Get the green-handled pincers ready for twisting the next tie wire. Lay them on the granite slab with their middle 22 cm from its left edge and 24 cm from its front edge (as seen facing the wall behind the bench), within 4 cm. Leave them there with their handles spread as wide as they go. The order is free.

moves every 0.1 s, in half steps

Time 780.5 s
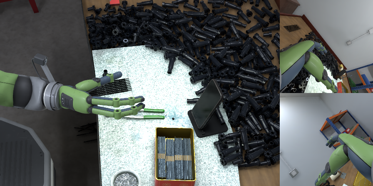C551 R501685405593511534536465413118t515473641i523610644m506610644e368638378 L483728563548512413414486451118t515527641i523390644m506390644e374651578

R498498500t502501501 L498498500
Rt499507502
Rt495505501
Rt492505501
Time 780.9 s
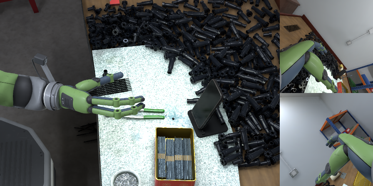C551 R501685405593511534536465413118t514478642i523610644m506610644e368638378 L483728563548512413414486451118t515527641i523390644m506390644e374651578

Rt493505501
hold
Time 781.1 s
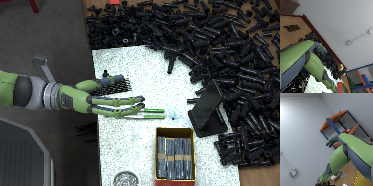C551 R501685405593511534536465413116t509480643i523610644m506610644e368638378 L483728563548512413414486451118t515527641i523390644m506390644e374651578

Rt499504501
Rt500504502
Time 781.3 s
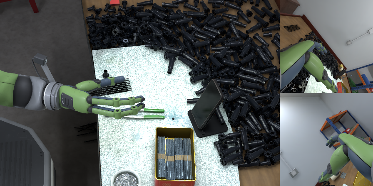C551 R501685405593511534536465413113t507483643i523610644m506610644e368638378 L483728563548512413414486451118t515527641i523390644m506390644e374651578

Rt500504502
Rt500504501
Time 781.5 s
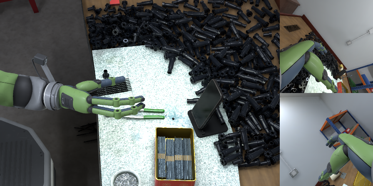C551 R501685405593511534536465413111t508485644i523610644m506610644e368638378 L483728563548512413414486451118t515527641i523390644m506390644e374651578

Rt501504501
Rt501506500
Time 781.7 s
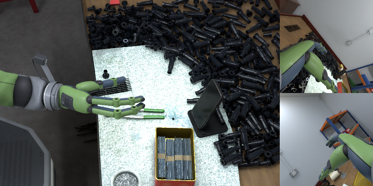C551 R501685405593511534536465413109t507486645i523610644m506610644e368638378 L483728563548512413414486451118t515527641i523390644m506390644e374651578

Rt502511501
Rt502513502
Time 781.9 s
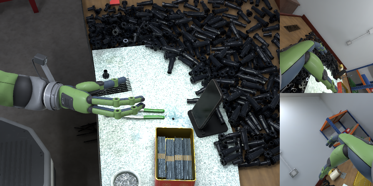C551 R501685405593511534536465413104t508491645i523610644m506610644e368638378 L483728563548512413414486451118t515527641i523390644m506390644e374651578

Rt502517502
Rt502513501
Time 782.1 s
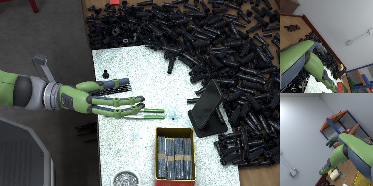C551 R501685405593511534536465413093t510503648i523610644m506610644e368638378 L483728563548512413414486451118t515527641i523390644m506390644e374651578

Rt501504501
Rt501504502
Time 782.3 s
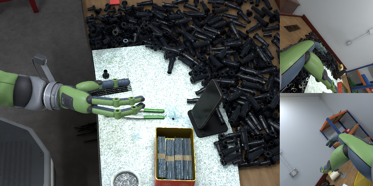C551 R501685405593511534536465413087t511508648i523610644m506610644e368638378 L483728563548512413414486451118t515527641i523390644m506390644e374651578

R496498498t500504502
hold
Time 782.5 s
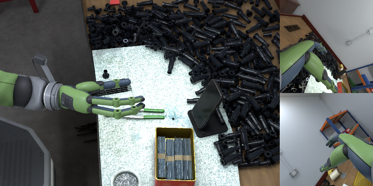C551 R501685405593511534536465413086t511510650i523610644m506610644e368638378 L483728563548512413414486451118t515527641i523390644m506390644e374651578

Rt500504500
R496498498t501504500
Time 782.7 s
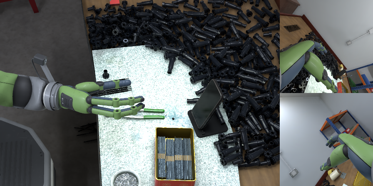C551 R500685405593511534536465413083t511512650i523610644m506610644e368638378 L483728563548512413414486451118t515527641i523390644m506390644e374651578

Rt501504500
Rt501504500
Rt501504500
R498500502500500502500t501504500
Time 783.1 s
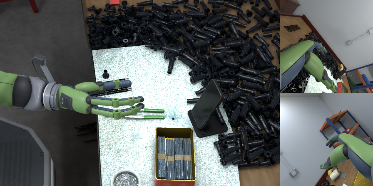C551 R500685405593511534536465413078t512518650i523610644m506610644e368638378 L483728563548512413414486451118t515527641i523390644m506390644e374651578

R499514510499504508500t501504501
R500532522501506516500t500504501
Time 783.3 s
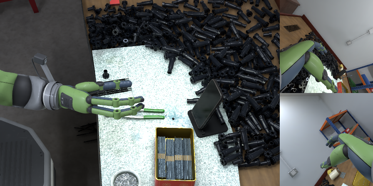C551 R500685405593512534536465413076t513519650i523610644m506610644e368638378 L483728563548512413414486451118t515527641i523390644m506390644e374651578

R501554538500512526500t500504500
R502572550501514536500t500504499
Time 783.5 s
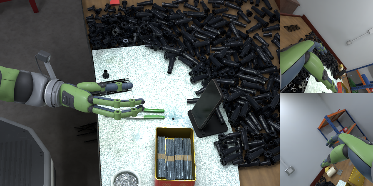C551 R501691408593518531535468412074t513522650i523610644m506610644e369638379 L483728563548512413414486451118t515527641i523390644m506390644e374651578

R504586560501516544500t501506498
R505594565501518548500t502509498
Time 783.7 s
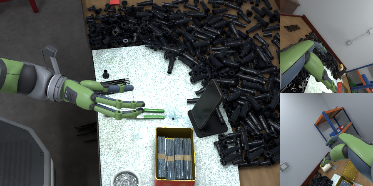C551 R501698412592529527535473410071t513525649i523610644m506610644e373638380 L483728563548512413414486451118t515527641i523390644m506390644e374651578

R505598569500518550500t502512497
R507598569500520550500t502513497
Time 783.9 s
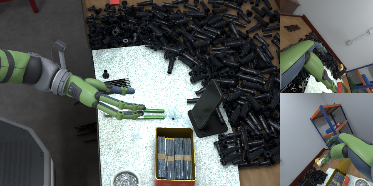C551 R502706417589540522533477409063t515532647i523610644m506610644e378638382 L483728563548512413414486451118t515527641i523390644m506390644e374651578

R507600569500520552500
R507600567500520550500
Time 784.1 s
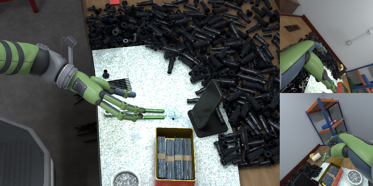C551 R502714422584552518531482407057t515538646i523610644m506610644e385639384 L483728563548512413414486451118t515527641i523390644m506390644e374651578

R509600569500518552500
R509600567500518550500
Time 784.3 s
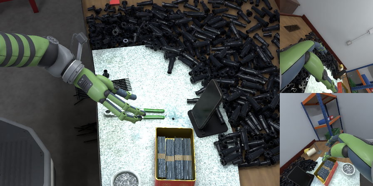C551 R502720426579560515529485406056t515539646i523610644m506610644e392641388 L483728563548512413414486451118t515527641i523390644m506390644e374651578

R509600567500518550500
R509602567500518550500
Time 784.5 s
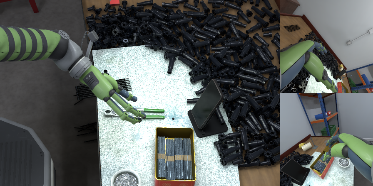C551 R503731432569572510526489404056t515539646i523610644m506610644e400644392 L483728563548512413414486451118t515527641i523390644m506390644e374651578

R511602567500520550500
R511602567500520550500
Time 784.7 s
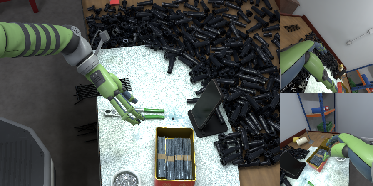C551 R503739437559580507522492403056t515539646i523610644m506610644e408647397 L483728563548512413414486451118t515527641i523390644m506390644e374651578

R513602565500520550500
R513602565502518550500
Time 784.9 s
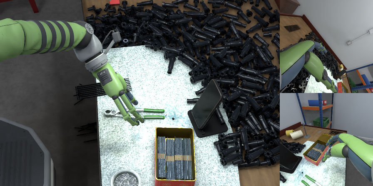C551 R504747442548587504517495402056t515539646i523610644m506610644e415652402 L483728563548512413414486451118t515527641i523390644m506390644e374651578

R513600569502518550500
R515596575502518550500
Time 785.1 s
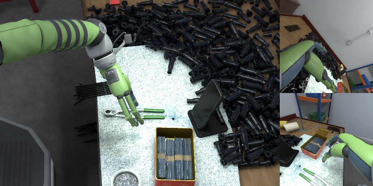C551 R505755447537593502513497401056t515539646i523610644m506610644e423657407 L483728563548512413414486451118t515527641i523390644m506390644e374651578

R514588581501518548500
R514580583501518546500
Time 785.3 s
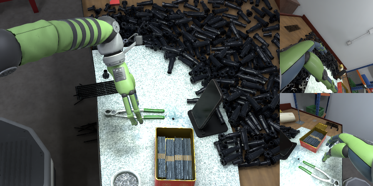C551 R505762453524597501508499400056t515539646i523610644m506610644e430664413 L483728563548512413414486451118t515527641i523390644m506390644e374651578

R512568579501516542500
R511558573501514536500
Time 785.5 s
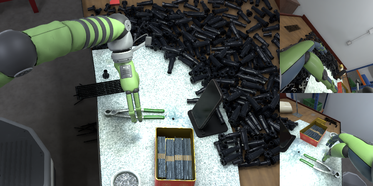C551 R505766458516599500505499400056t515539646i523610644m506610644e436672419 L483728563548512413414486451118t515527641i523390644m506390644e374651578

R510548561502510530500
R507538547500508524500
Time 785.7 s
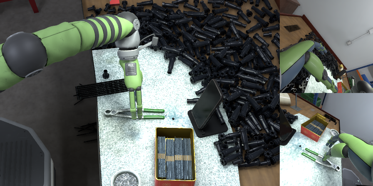C551 R506771464505600500501500400056t515539646i523610644m506610644e440679425 L483728563548512413414486451118t515527641i523390644m506390644e374651578

R504524528
hold
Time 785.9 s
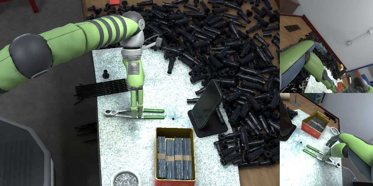C551 R506774466501600500500500400056t515539646i523610644m506610644e442684428 L483728563548512413414486451118t515527641i523390644m506390644e374651578

hold
hold
hold
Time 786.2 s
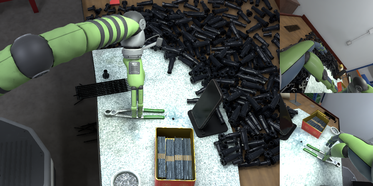C551 R506774467500600500500500400056t515539646i523610644m506610644e442685429 L483728563548512413414486451118t515527641i523390644m506390644e374651578

R494514498502502500500
R490530495
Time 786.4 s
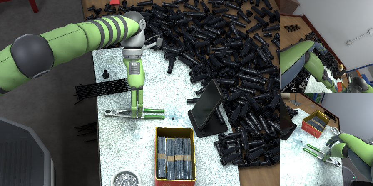C551 R506774467500600500499500400056t515539646i523610644m506610644e442685429 L483728563548512413414486451118t515527641i523390644m506390644e374651578

R488540495
R492538495
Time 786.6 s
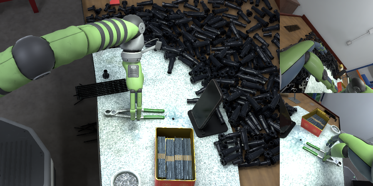C551 R505777467500600500499500400056t515539646i523610644m506610644e443686429 L483728563548512413414486451118t515527641i523390644m506390644e374651578

hold
R496514498
